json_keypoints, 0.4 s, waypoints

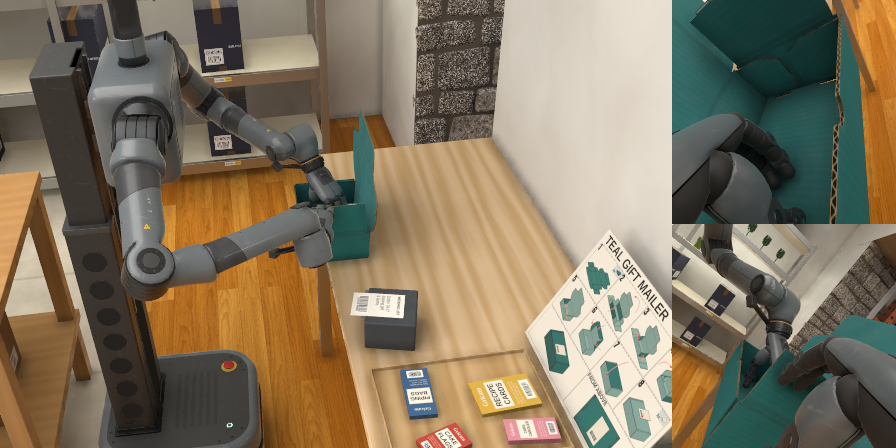R 418 -161 916, 10 52 -85, 17 84 52, 71, tips 17 8 125, 28 92 126, 6 99 125, -17 96 121. L 460 51 819, 0 1 -100, -59 81 1, 28, tips 16 -25 123, 26 -69 124, 6 -69 124, -15 -70 121. Base. Camera 320 -1680 2021, 8 81 -57, 99 -12 -3
{"right": {"points": [406.6, -222.8, 1017.9, 410.4, -199.1, 891.7, 425.6, -122.8, 939.6], "thumb": [17.0, 7.7, 125.2], "index": [27.7, 92.3, 126.4], "middle": [5.6, 98.8, 125.2], "ring": [-17.0, 96.4, 121.0]}, "left": {"points": [459.8, 50.1, 938.6, 446.2, 70.8, 818.7, 474.1, 32.1, 818.4], "thumb": [16.4, -24.6, 123.1], "index": [25.5, -68.9, 123.9], "middle": [5.6, -68.7, 124.1], "ring": [-14.6, -69.9, 120.6]}, "base": [0.0, 0.0, 0.000]}

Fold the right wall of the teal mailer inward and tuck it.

{"right": {"points": [417.1, -193.6, 1021.3, 418.7, -168.6, 896.8, 426.3, -97.5, 938.8], "thumb": [17.1, 13.7, 124.2], "index": [27.5, 88.9, 125.5], "middle": [5.6, 94.8, 124.9], "ring": [-16.9, 92.4, 121.0]}, "left": {"points": [458.6, 52.5, 925.5, 444.5, 73.0, 805.9, 470.9, 36.4, 805.0], "thumb": [17.4, -27.5, 123.0], "index": [25.5, -67.8, 124.0], "middle": [5.6, -68.8, 124.2], "ring": [-14.2, -69.4, 120.5]}}
